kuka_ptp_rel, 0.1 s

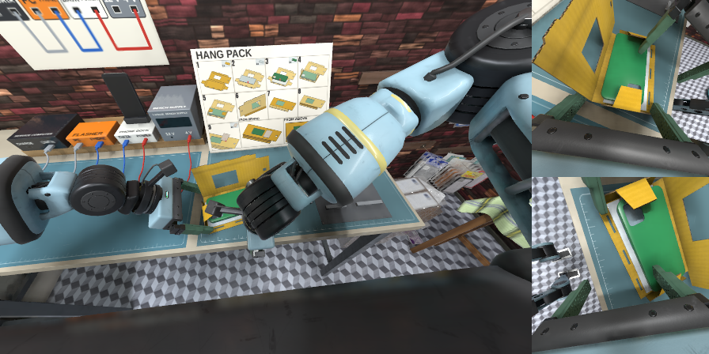R joints 134 11 -116 126 70 -62 30, 371 5 11, 27 14 -95, 96 0 27, 108. L joints 128 57 -121 125 95 -28 -19, 428 129 19, 14 -65 -74, -98 -22 1, 110. Torso joints 398. Base. Head -6 52. Camera 191 -8 436, 61 -7 -79, -11 -99 0

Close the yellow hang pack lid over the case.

R: GRIP(108.1)
L: PTP_REL {A1 0.03, A2 0.04, A3 -0.01, A4 0.07, A5 -0.08, A6 0.01, A7 0.08}
L: GRIP(107.0)
